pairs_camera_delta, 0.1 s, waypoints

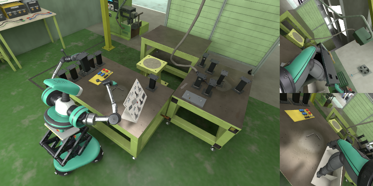R -290 -37 1513, -6 69 72, 25 -69 68, 96, tips 15 -12 123, 21 106 124, 4 106 125, -13 107 122, -28 104 102. L -594 -379 1542, 87 26 -42, -49 61 -63, 69, tips 6 -4 124, 18 -87 125, 3 -88 126, -13 -90 122, -28 -104 102. Base. Camera 1414, 6 -69 -72

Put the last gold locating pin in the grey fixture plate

R: position x=-2 y=-1 z=-2 rotation rx=+0.3 ry=+0.1 rz=-0.2 thumb thumb_x=+0 thumb_y=+0 thumb_z=+0 index index_x=+0 index_y=+0 index_z=+0 middle middle_x=+0 middle_y=+0 middle_z=+0 ring ring_x=+0 ring_y=+0 ring_z=+0 little little_x=+0 little_y=+0 little_z=+0 | L: position x=-2 y=-2 z=-4 rotation rx=+0.3 ry=+0.0 rz=+0.0 grip=-15 thumb thumb_x=+10 thumb_y=-41 thumb_z=-6 index index_x=+3 index_y=+23 index_z=-2 middle middle_x=+1 middle_y=+11 middle_z=-1 ring ring_x=+0 ring_y=+6 ring_z=+0 little little_x=+0 little_y=+2 little_z=+1 | base forward=+3 left=+27 turn_left=+0.0
